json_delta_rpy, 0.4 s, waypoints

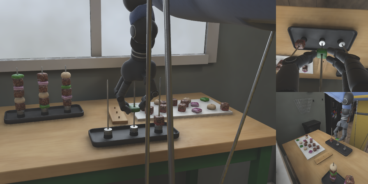R 625 -16 115, 32 -4 -95, 11 99 0, 29, tips 0 -27 176, 15 25 178, -15 25 178. Camera -246 346 414, 89 -38 -26, -39 -92 2

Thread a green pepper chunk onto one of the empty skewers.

{"arm": {"position": {"x": -0.2, "y": -0.7, "z": -52.2}, "rotation": {"roll": -0.1, "pitch": -3.1, "yaw": 0.2}, "grip": 0.10, "thumb": {"thumb_x": 0.0, "thumb_y": 0.6, "thumb_z": -0.2}, "index": {"index_x": 0.0, "index_y": -0.6, "index_z": -0.1}, "middle": {"middle_x": 0.0, "middle_y": -0.6, "middle_z": -0.1}}}
